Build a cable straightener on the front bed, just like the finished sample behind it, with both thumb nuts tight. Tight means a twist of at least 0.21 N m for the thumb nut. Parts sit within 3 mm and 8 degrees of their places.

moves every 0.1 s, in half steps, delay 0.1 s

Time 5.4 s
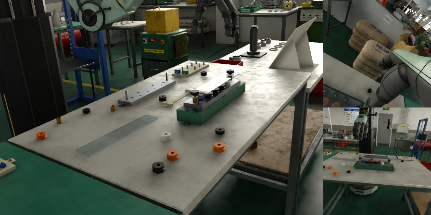C521 R537534496501600501576500435115t519487648i527625649m505626650r484626645e442522537

hold
B496500500
B485500500
B472500500
B460500500
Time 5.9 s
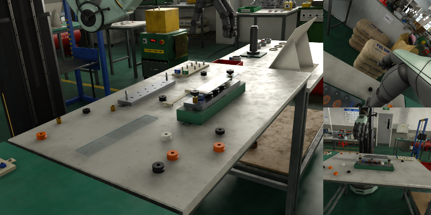C521 R535535499500600501576501435115t519487648i527625649m505626650r484626645e440522539

B453500500
B451500500
B454500500
B461500501
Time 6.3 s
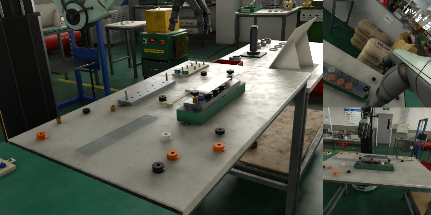C521 R518534513501600500576500435115t519487648i527625649m505626650r484626645e425522552

B471500501
B485500500
hold
hold
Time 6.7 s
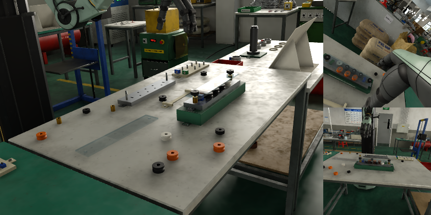C521 R510533520501600500576499435115t519487648i527625649m505626650r484626645e415523561

hold
hold
hold
hold
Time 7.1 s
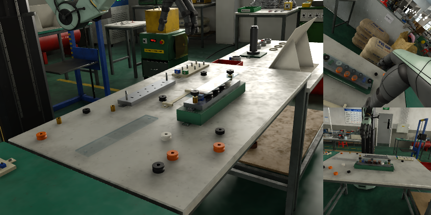C521 R511534520501600501576500435115t519487648i527625649m505626650r484626645e416522561

hold
hold
hold
hold
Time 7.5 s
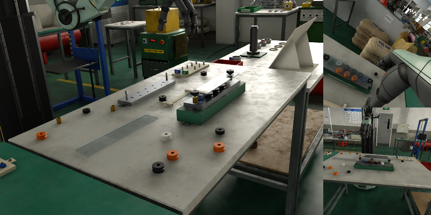C521 R511534519500600501576500435115t519487648i527625649m505626650r484626645e416522561

R498502502
R500516500e500516500
R500534498e500534500
R500546498e498544500
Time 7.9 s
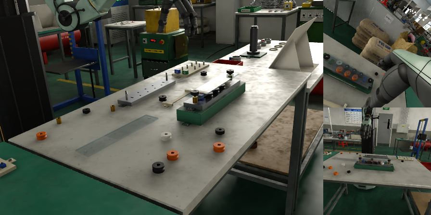C521 R510537520501600500576500435115t519487648i527625649m505626650r484626645e415524561

R500552500e496544502
R500546502e498542500
R500540500e500540500
R500536500e502538500
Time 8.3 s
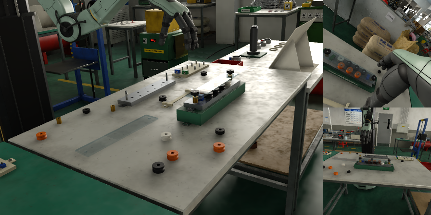C521 R510548520501600501576500435115t519487648i527625649m505626650r484626645e415534561

R500536500e500538500
R500536500e500538500
R500538500e500538500
R500530500e504536500
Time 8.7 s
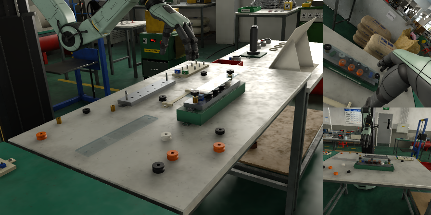C521 R510556520501600501576500435115t519487648i527625649m505626650r484626645e415542561

R500514500e506524497
hold
hold
hold
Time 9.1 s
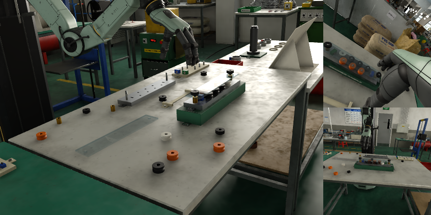C521 R511559520501600501576500435115t519487648i527625649m505626650r484626645e416547561

hold
hold
Ri499500500m500497500
Ri497500500m500477497r500485501
Ri495500500m501444479r500454492
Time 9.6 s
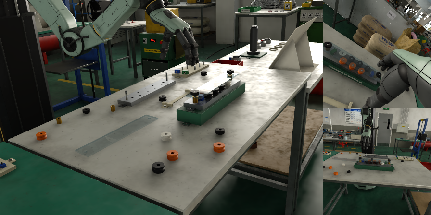C521 R511559520501600501576500435115t519487648i527625649m505624650r484626645e416547561

Ri494500499m502435451r502428461
Rm502455447r503441441
Rm502483463r503471449
hold
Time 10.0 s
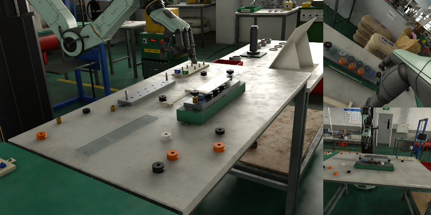C521 R510559520501600501576500435081t519487647i521621650m507554598r486549598e416547561

Rm500499495r500499492
Rt500501500i499501500m500500498r500501494
R489504509t500504501i499497500r500501496
R474508523500498500500t500507501i499494500
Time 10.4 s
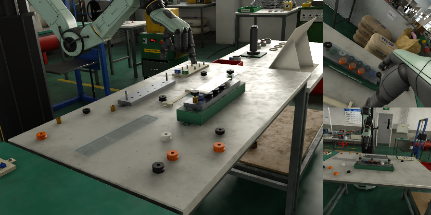C521 R510559520501600501576500435079t520488648i520620650m508553590r487548581e416547561

R456512541500496500500t500509501i500491500
R442516555500494500500t500510501i500491500
R438520559500494500500t500510500i500490500
R439522561500494502500t500511500i500490500
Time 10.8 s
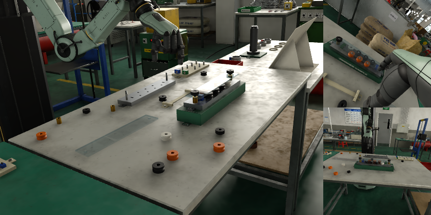C521 R500562530501600500578499437063t520499649i520609650m508553589r487548580e407553565

R439524561t500510500i500489500
R438524557502496502500t500510500i500489500
R438520557502494502500t500510500i500489500
R436518558500494502500t500509500i500489500
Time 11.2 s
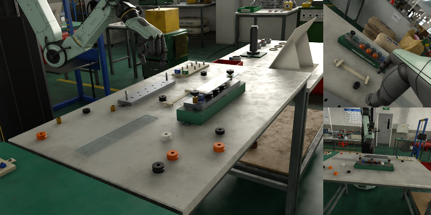C521 R486567543501600500580499440043t520512649i519595650m508553589r487548580e393560573

R445516547500494502500t500509500i501489500
R462512535t500510500i500494500
R480506518t499510500i500494500
R495504507t500510500
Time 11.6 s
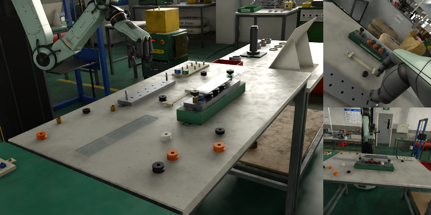C521 R475570552501600500582499443026t520523649i520584650m508553589r487548580e380563577

R500502500t500505498i501490498m500500499r500500499
Rt500500499i500499500m500500501
Rt500502500i500501500m500500501
R508500513500498500500t501510498i501492498m500500499r500500499
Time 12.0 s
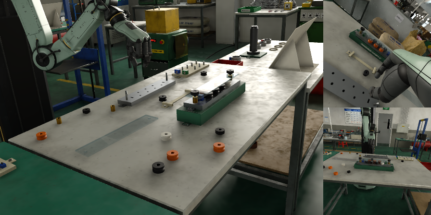C521 R475570553500600500582500443017t520529648i520579650m508553589r487548579e379563577

R520500530500494500500t502522494i503479493m500499496r500500497
R530500547500492500500t500499501i500503501m499500500r500500501
R539500558500490500500i498511503m500500502
R542500566500488500500
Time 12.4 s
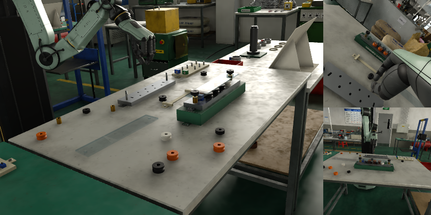C521 R480570560500600500585500447003t520540647i522572648m508552588r487548578e382563578

R544498565502488498500
R542500564502488498500
R542502564502486500500
R542500566502486500500
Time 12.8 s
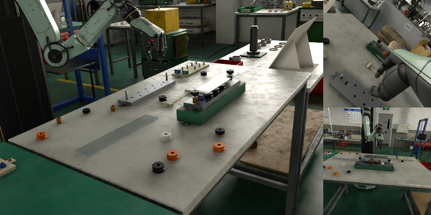C521 R490570575500600500589500455016t520531649i520580650m508552590r487548580e388561581

R544498567500488498500
R546498567500488498500
R544500567502488500500
R544500565502488500500
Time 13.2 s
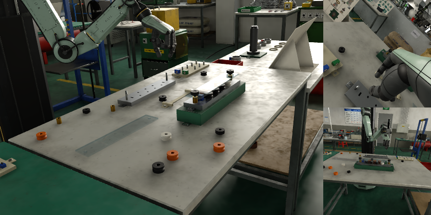C521 R500570590500600500593500464016t520531649i520580650m508552590r487548580e397559585

R544500565502488498500
R536500554502490498500
R525500539500492500500
R512500521
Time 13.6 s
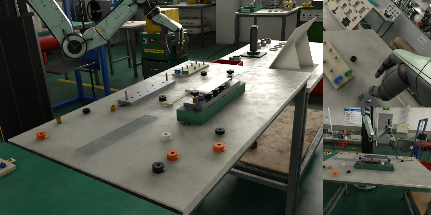C521 R509570604500600500596500472016t520531649i520580650m508552590r487548580e404555590

R505500506
R500498500502500498500
hold
R500500500
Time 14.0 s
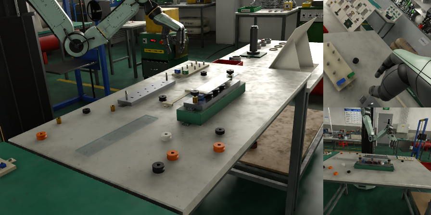C521 R510570605500600501596500473016t520531649i520580650m508552590r487548580e406554591

R503504510500496500500
R507510525500488500500
R511514545500480500500
R515518561500476500500
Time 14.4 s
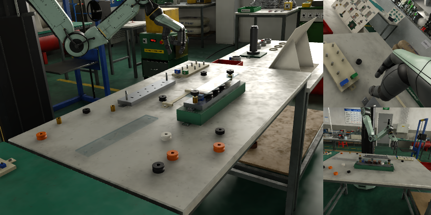C521 R511572609500600500598500479016t520531649i520580650m508552590r487548580e406554591

R516522567500474500500
R514522567502472500500
R516522567502472500500
R518522566502472498500
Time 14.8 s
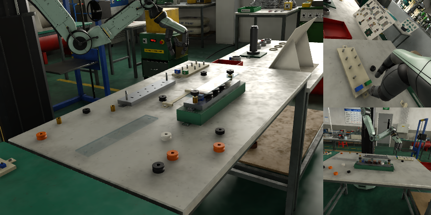C521 R514577624499600500600501500016t520531649i520580650m508552590r487548580e408553595

R515518557502476498500
R509512541500482500500
R505506524
R501502508502498500500
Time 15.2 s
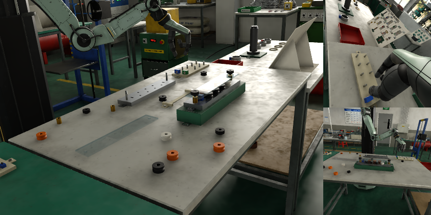C521 R517580636499600500599501515016t520531649i520580650m508552590r487548580e411550598

hold
hold
R500506500496496498500t500503500i500498500
R502510502492490497500t500506499i501496499m500500499
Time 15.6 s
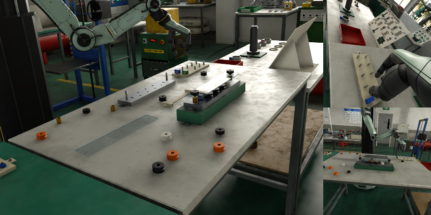C521 R517580636500600500599500516016t520531649i520580650m508552590r487548580e411550598

R502516504487486495500t499503500i500498500m499500500
R500520502485484494500t500501500
R500522502483482494500t500499500
R500520502483482494500
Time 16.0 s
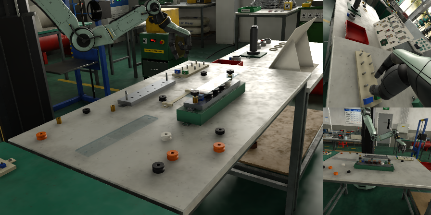C521 R518584636504599490596499527011t519535649i520578650m507552590r487548580e410551599

R500522502483482494500m501500500
R500524502483482494500
R500522502483482492500
R500520502485484494500
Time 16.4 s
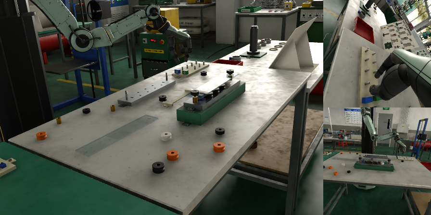C521 R518589636511597478591499541011t519535649i520578650m508552590r487548580e409551599

R500516502487488495500
R500512502492490497500
hold
hold
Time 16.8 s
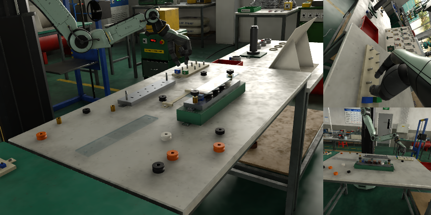C521 R519592636516594471587500549011t519535649i520578650m508552590r487548580e407552600

hold
R498512498
R498524498
R500526498
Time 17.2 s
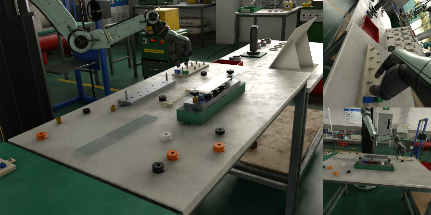C521 R518594636516594471587500549011t519535649i520578650m508552590r487548580e407552600

R502522498500500498500
R500514498
hold
hold
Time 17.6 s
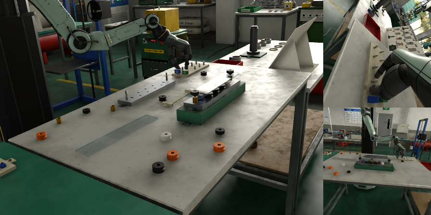C521 R518598636517594471587500549011t519535649i520578650m508552590r487548580e406553599

Rt500503500i501496500
Rt500505500i501494500
Ri501494500
Rt500504500i501493500
Rt500504500i501494500
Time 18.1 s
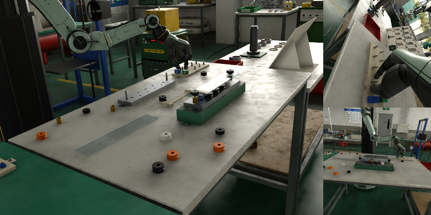C521 R518598636517594471587499549005t520539649i521574651m508552590r487548580e406553599

Rt500504500i501493500
Rt500504500i501493500
Rt500504500i501493499
Rt500501500i501495499
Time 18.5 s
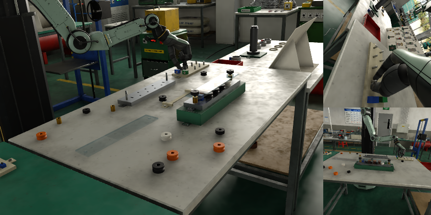C521 R518598636517594471587499549000t520543649i522568651m508552590r487548580e406553599

Rt500506498i501491497m500500499r500500499
Rt501512496i502485495m500499496r500500496
Rt502516494i503482493
Rm500500496r500500496
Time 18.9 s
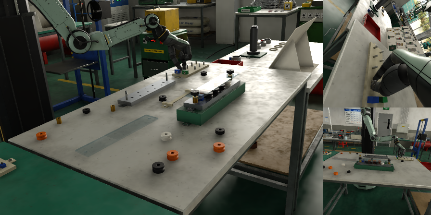C521 R518598636517594471587499549000t520544649i522566651m508552588r487548579e406553599

Ri503482493m500500496r500500497
Rm500500496r500500497
Rm500500496r500500497
Rm500500496r500501497
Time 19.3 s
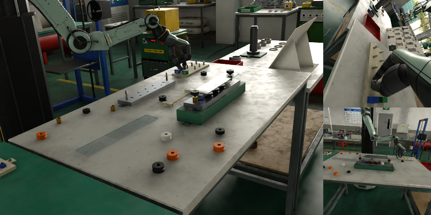C521 R519598636517594471587499549000t520545648i522566651m508552583r487548574e406553599

R498500500
R498496500m500500497r500501497
R500490500
R500482500m500501498r500501497
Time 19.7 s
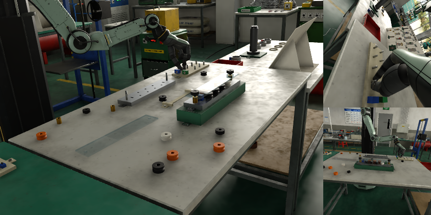C521 R518598636517594471587499549000t520545648i522566651m508552579r487549571e406553599

R498478500
R498478498
R500476500m500501499r500502499
R502474500
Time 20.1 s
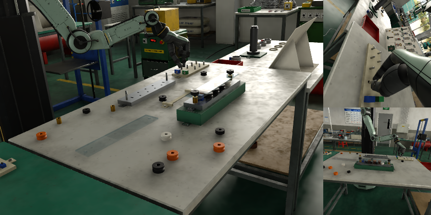C521 R518594636517594471587499549000t520544648i522565651m508553577r487550568e406553599

R502476500
R500480500
R500488500
hold
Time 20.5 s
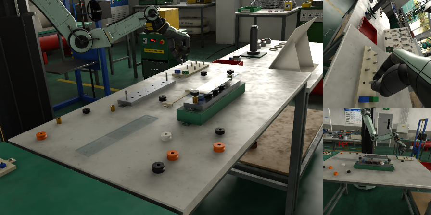C521 R518589636517594471587499549000t520544648i522565651m508554576r487552567e407552600

hold
hold
hold
R492492485
R484482470
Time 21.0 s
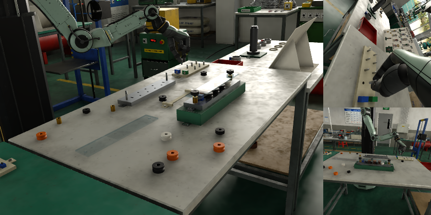C521 R519588636517594471587500549000t520544648i522565651m508554576r487552567e408552600

R477476456
R472472447
R467476437
R464484432500500500500
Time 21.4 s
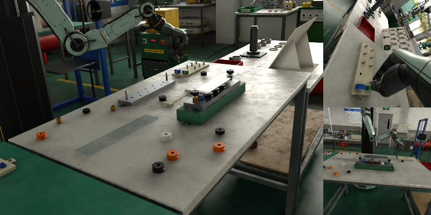C521 R514583627517594471587499549000t520544648i522565651m508554576r487552567e403555595

R461492426502500498500
R457496424502500498500
R457498424502502498500
R459500424502502496500
